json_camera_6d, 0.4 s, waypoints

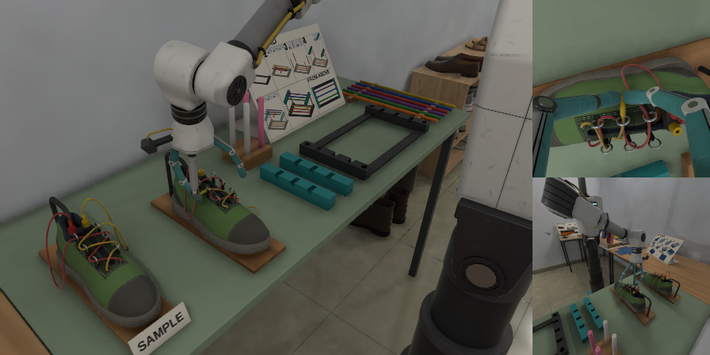R -139 35 872, -4 70 71, -8 -71 70, 68, tips 0 -7 200, 7 5 200, -93 53 196. Camera 1419, 1 -84 -54
{"arm": {"position": [-0.139, 0.035, 0.872], "rotation": [-0.996, 0.029, -0.084, -0.080, -0.710, 0.699], "gripper": 0.068, "thumb": [0.000, -0.007, 0.200], "index": [0.007, 0.005, 0.200], "middle": [-0.093, 0.053, 0.196]}}

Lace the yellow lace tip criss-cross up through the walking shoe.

{"arm": {"position": [-0.156, 0.034, 0.834], "rotation": [-0.941, 0.268, -0.206, -0.336, -0.672, 0.660], "gripper": 0.054, "thumb": [0.000, -0.005, 0.199], "index": [0.004, 0.001, 0.199], "middle": [-0.092, 0.053, 0.195]}}
